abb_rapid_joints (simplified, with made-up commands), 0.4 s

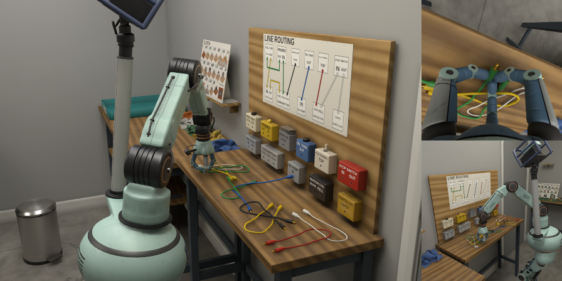R joints -54 40 91 -9 44 -21, 307 452 13, 0 1 -100, 15 99 1, 10, tips 0 -14 131, 8 9 130, -11 7 131. Torso joints 280. Base. Camera -278 -1259 714, 33 90 -29, 94 -35 -2
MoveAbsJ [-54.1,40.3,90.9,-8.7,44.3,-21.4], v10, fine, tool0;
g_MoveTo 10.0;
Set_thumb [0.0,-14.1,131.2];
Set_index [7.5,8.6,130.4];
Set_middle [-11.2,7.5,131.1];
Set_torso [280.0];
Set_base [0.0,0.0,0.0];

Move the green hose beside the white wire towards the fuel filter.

MoveAbsJ [-59.0,37.0,97.9,-9.9,41.2,-15.9], v150, fine, tool0;
g_MoveTo 0.0;
Set_thumb [0.0,-9.1,129.0];
Set_index [5.4,2.6,127.2];
Set_middle [-5.4,3.3,127.0];
Set_base [0.1,0.0,0.0];
